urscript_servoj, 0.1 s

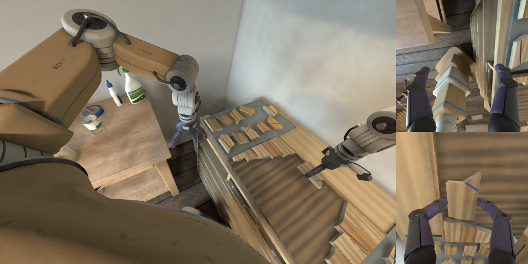R joints 91 25 -112 63 -71 10 -11, 480 -297 85, 0 0 -100, -78 63 0, 51, tips 0 -34 146, 0 33 146. L joints 103 26 -114 107 -69 5 -56, 372 211 128, 0 0 -100, 71 -71 0, 126, tips 0 75 146, 0 -74 147. Torso joints 601. Base. Camera 87 32 605, 57 27 -78, 43 -90 0
servoj([1.5966, 0.4293, -1.9534, 1.1011, -1.2375, 0.1794, -0.1944]) # right
rq_move(152) # right
set_thumb([0.000, -0.034, 0.146]) # right
set_index([0.000, 0.033, 0.146]) # right
servoj([1.7950, 0.4547, -1.9912, 1.8591, -1.2079, 0.0940, -0.9776]) # left
rq_move(0) # left
set_thumb([0.000, 0.075, 0.146]) # left
set_index([0.000, -0.074, 0.147]) # left
set_torso([0.601])
set_base([0.000, 0.000, 0.0000])

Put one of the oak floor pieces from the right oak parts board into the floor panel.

servoj([1.5903, 0.2809, -1.9527, 0.9660, -1.2538, 0.2183, -0.1743]) # right
rq_move(181) # right
set_thumb([0.000, -0.015, 0.141]) # right
set_index([0.000, 0.007, 0.138]) # right
servoj([1.7990, 0.4562, -1.9888, 1.8621, -1.2102, 0.0969, -0.9759]) # left
set_base([0.000, 0.000, 0.0001])
